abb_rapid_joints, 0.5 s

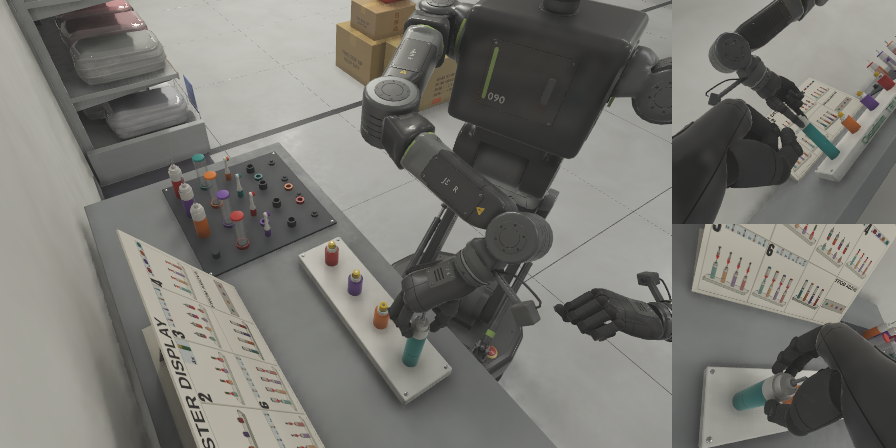R joints 87 -10 -93 60 54 -104 119, 539 64 135, 0 0 -100, 63 -77 0, 27, tips 15 24 124, 24 66 125, 7 66 126, -10 42 56, -22 42 51. L joints 13 82 -50 111 29 38 19, 388 250 117, 55 -57 -61, -25 58 -77, 0, tips 35 -65 102, 21 -42 64, 6 -40 64, -10 -38 59, -22 -37 55. Torso joints 277. Base. Camera 916 159 741, -57 -40 -72, -59 80 2
T_ROB_R: MoveAbsJ [87.4,-10.4,-93.2,60.1,54.3,-104.4,118.7], vmax, fine, tool0;
T_ROB_R: g_MoveTo 27.0;
T_ROB_R: Set_thumb [15.2,23.8,124.3];
T_ROB_R: Set_index [24.0,65.6,125.4];
T_ROB_R: Set_middle [6.6,66.0,125.8];
T_ROB_R: Set_ring [-10.2,41.6,56.1];
T_ROB_R: Set_little [-21.7,41.5,50.6];
T_ROB_L: MoveAbsJ [12.8,82.4,-50.2,110.8,28.8,38.2,18.9], vmax, fine, tool0;
T_ROB_L: g_MoveTo 0.0;
T_ROB_L: Set_thumb [34.8,-65.1,102.2];
T_ROB_L: Set_index [20.7,-42.2,63.7];
T_ROB_L: Set_middle [5.8,-39.8,64.2];
T_ROB_L: Set_ring [-9.9,-37.7,58.8];
T_ROB_L: Set_little [-22.1,-37.4,54.9];
Set_torso [276.8];
Set_base [0.0,0.0,0.0];

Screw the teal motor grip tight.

T_ROB_R: g_MoveTo 41.5;
T_ROB_R: Set_thumb [15.1,18.1,124.3];
T_ROB_R: Set_index [24.0,74.9,125.4];
T_ROB_R: Set_middle [6.6,75.9,125.3];
T_ROB_R: Set_ring [-10.2,40.2,63.0];
T_ROB_R: Set_little [-21.4,39.8,56.7];
T_ROB_L: Set_thumb [34.7,-64.9,101.4];
T_ROB_L: Set_index [20.8,-42.1,63.7];
T_ROB_L: Set_middle [5.8,-39.8,64.1];
T_ROB_L: Set_ring [-10.0,-37.7,58.7];
T_ROB_L: Set_little [-21.7,-37.1,54.9];
Set_base [-0.1,-0.1,0.0];
